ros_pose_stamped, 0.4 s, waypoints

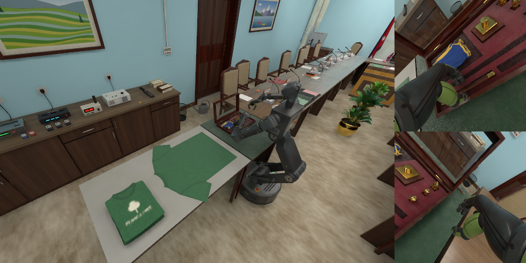R 500 -302 112, 0 0 -100, 97 25 0, 40, tips 15 20 125, 24 74 126, 7 74 125, -10 40 66, -21 39 60. L 400 94 39, -20 0 -98, -98 -1 20, 24, tips 15 -28 124, 24 -67 125, 6 -67 125, -10 -42 60, -22 -40 55. Base. Camera -379 1450 1147, 57 -54 -62, -66 -75 4
right_pose: {position: {x: 0.4999, y: -0.3016, z: 0.1120}, orientation: {x: -0.611, y: -0.792, z: 0.001, w: 0.001}}
right_gripper: {position: 0.0396}
right_thumb: {thumb_x: 0.0151, thumb_y: 0.0199, thumb_z: 0.1247}
right_index: {index_x: 0.0240, index_y: 0.0744, index_z: 0.1256}
right_middle: {middle_x: 0.0066, middle_y: 0.0745, middle_z: 0.1250}
right_ring: {ring_x: -0.0097, ring_y: 0.0403, ring_z: 0.0661}
right_little: {little_x: -0.0211, little_y: 0.0391, little_z: 0.0595}
left_pose: {position: {x: 0.4004, y: 0.0942, z: 0.0391}, orientation: {x: 0.708, y: -0.699, z: -0.072, w: 0.072}}
left_gripper: {position: 0.0242}
left_thumb: {thumb_x: 0.0154, thumb_y: -0.0280, thumb_z: 0.1235}
left_index: {index_x: 0.0244, index_y: -0.0671, index_z: 0.1248}
left_middle: {middle_x: 0.0060, middle_y: -0.0672, middle_z: 0.1251}
left_ring: {ring_x: -0.0101, ring_y: -0.0425, ring_z: 0.0597}
left_little: {little_x: -0.0218, little_y: -0.0404, little_z: 0.0546}
base: {forward: 0.0000, left: 0.0000, turn_left: 0.000}

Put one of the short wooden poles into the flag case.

right_pose: {position: {x: 0.4996, y: -0.3020, z: 0.1126}, orientation: {x: -0.611, y: -0.792, z: 0.001, w: 0.001}}
right_gripper: {position: 0.0398}
right_thumb: {thumb_x: 0.0143, thumb_y: 0.0191, thumb_z: 0.1237}
right_index: {index_x: 0.0235, index_y: 0.0748, index_z: 0.1256}
right_middle: {middle_x: 0.0066, middle_y: 0.0743, middle_z: 0.1250}
right_ring: {ring_x: -0.0097, ring_y: 0.0404, ring_z: 0.0661}
right_little: {little_x: -0.0208, little_y: 0.0390, little_z: 0.0595}
left_pose: {position: {x: 0.4004, y: 0.0942, z: 0.0431}, orientation: {x: 0.711, y: -0.696, z: -0.067, w: 0.072}}
left_gripper: {position: 0.0332}
left_thumb: {thumb_x: 0.0144, thumb_y: -0.0183, thumb_z: 0.1244}
left_index: {index_x: 0.0234, index_y: -0.0669, index_z: 0.1248}
left_middle: {middle_x: 0.0060, middle_y: -0.0669, middle_z: 0.1250}
left_ring: {ring_x: -0.0100, ring_y: -0.0400, ring_z: 0.0655}
left_little: {little_x: -0.0214, little_y: -0.0397, little_z: 0.0593}
base: {forward: 0.0004, left: 0.0000, turn_left: 0.000}
